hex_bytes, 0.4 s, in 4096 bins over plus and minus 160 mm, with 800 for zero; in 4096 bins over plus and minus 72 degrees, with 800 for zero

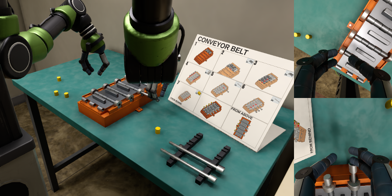R 46 471 844, 0 100 0, -67 0 -74, 24, tips 0 -21 145, 12 19 147, -12 20 147. L -204 383 883, -7 99 14, 96 10 -26, 21, tips 0 20 145, 12 -19 146, -12 -19 146. Base. Camera 1379, 0 50 87, 100 0 0

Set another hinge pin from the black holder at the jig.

7D38057FB800800800D068008008008008008008007F37FF800800800800800800D4C800800800800800800800800800800800800
